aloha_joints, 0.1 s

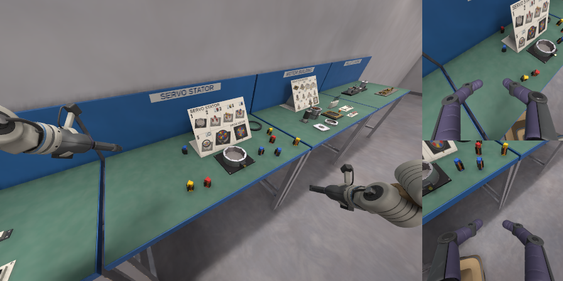R joints 74 76 -83 133 -68 -48 -117, 403 -420 151, 64 -17 -75, -25 -97 0, 36, tips 0 -26 146, 0 26 147. L joints 112 61 -79 134 -84 -12 -116, 443 301 335, 69 -12 -71, -17 -99 0, 36, tips 0 27 146, 0 -26 147. Torso joints 546. Base. Head -1 37. Camera 106 -3 610, 80 -2 -60, -2 -100 0
[1.951, 1.069, -1.375, 2.345, -1.473, -0.211, -2.033, 0.29, 0.000, 0.027, 0.146, 0.000, -0.026, 0.147, 1.290, 1.322, -1.451, 2.328, -1.188, -0.836, -2.049, 0.28, 0.000, -0.026, 0.146, 0.000, 0.026, 0.147, 0.546, 0.000, 0.000, 0.000, -0.023, 0.640]

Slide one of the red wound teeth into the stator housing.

[1.952, 1.069, -1.375, 2.346, -1.473, -0.211, -2.032, 0.29, 0.000, 0.027, 0.146, 0.000, -0.026, 0.147, 1.290, 1.323, -1.451, 2.329, -1.188, -0.836, -2.049, 0.28, 0.000, -0.026, 0.146, 0.000, 0.026, 0.147, 0.546, 0.043, -0.021, -0.002, -0.023, 0.640]
